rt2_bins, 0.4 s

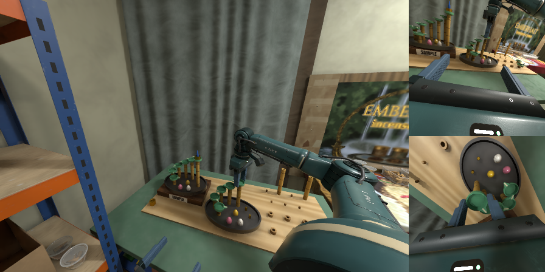R 408 -492 158, 0 0 -100, -12 99 0, 43. L 344 -156 111, 33 -94 7, -94 -34 0, 110. Base. Head -38 18. Camera 103 -57 531, 75 -58 -31, -61 -79 0

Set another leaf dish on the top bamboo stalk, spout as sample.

0 128 128 124 128 128 128 162 128 128 128 128 128 128 0 128 128 128 128 128
